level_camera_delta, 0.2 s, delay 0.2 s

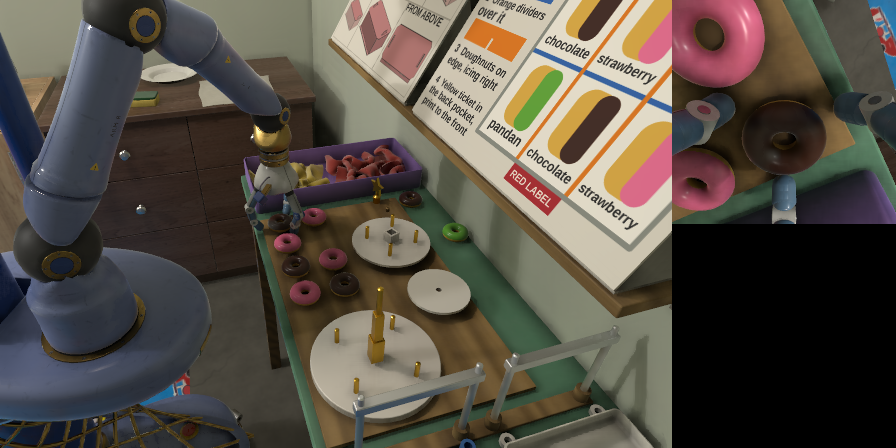R -122 592 823, 0 100 0, -73 0 69, 72, tips 0 -43 146, 38 22 147, -38 22 147. Base. Camera 619, 0 59 81, 100 0 0

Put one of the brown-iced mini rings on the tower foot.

R500500499500500500478t500512500i490494499m510494499
